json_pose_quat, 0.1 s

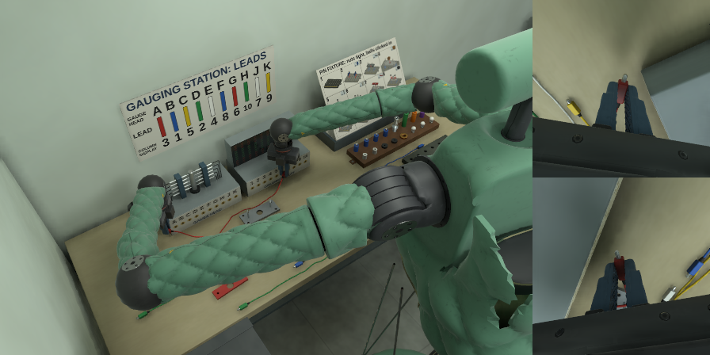R 724 274 88, 0 -1 -100, -58 -81 1, 11. L 602 747 87, 0 0 -100, 92 -40 0, 11. Base. Camera -453 634 1332, 68 -17 -72, -29 -96 -5
{"right": {"position": [0.724, 0.274, 0.088], "rotation": [0.003, 0.952, -0.306, 0.000], "gripper": 0.011}, "left": {"position": [0.602, 0.747, 0.087], "rotation": [0.002, 0.837, 0.548, 0.000], "gripper": 0.011}, "base": [0.000, 0.000, 0.000]}

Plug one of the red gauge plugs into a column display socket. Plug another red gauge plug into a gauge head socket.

{"right": {"position": [0.720, 0.301, 0.087], "rotation": [-0.001, 0.991, -0.132, 0.000], "gripper": 0.000}, "left": {"position": [0.606, 0.729, 0.087], "rotation": [0.002, 0.921, 0.390, -0.002], "gripper": 0.000}}
